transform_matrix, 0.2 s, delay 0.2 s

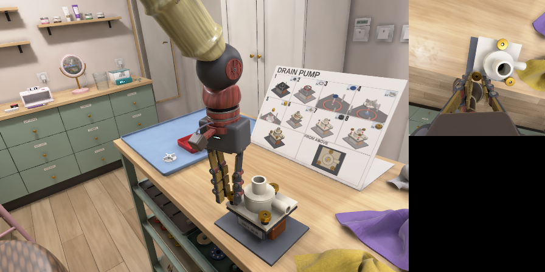R 523 -28 102, 1 1 -100, 24 -97 0, 24. Camera 209 -385 466, 54 73 -42, 77 -63 -11
matrix: 0.971 0.238 0.008 0.523 0.238 -0.971 0.005 -0.028 0.009 -0.003 -1.000 0.102; gripper: 0.024

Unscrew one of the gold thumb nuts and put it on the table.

matrix: 0.961 -0.277 0.005 0.522 -0.277 -0.961 -0.005 -0.023 0.006 0.003 -1.000 0.102; gripper: 0.032
